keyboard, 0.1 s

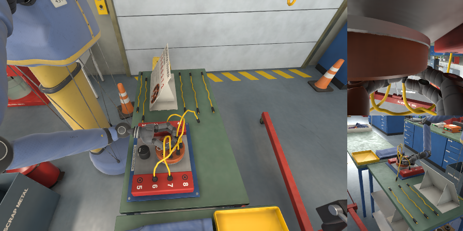R 2 693 460, 98 19 -5, 6 -2 100, 6, tips 0 -17 161, 15 13 161, -15 11 159. Base. Camera 808, -1 75 66, 100 1 0

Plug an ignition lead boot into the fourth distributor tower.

> a1 w1 x6
